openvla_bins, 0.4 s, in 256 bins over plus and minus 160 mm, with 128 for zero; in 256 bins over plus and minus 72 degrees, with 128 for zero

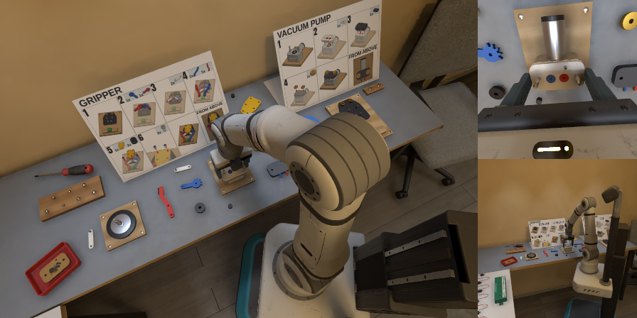R -20 32 874, 2 47 88, 91 -38 18, 81. Base. Camera 1651, -3 -47 -88

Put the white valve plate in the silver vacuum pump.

128 128 127 128 128 128 223 128 128 128
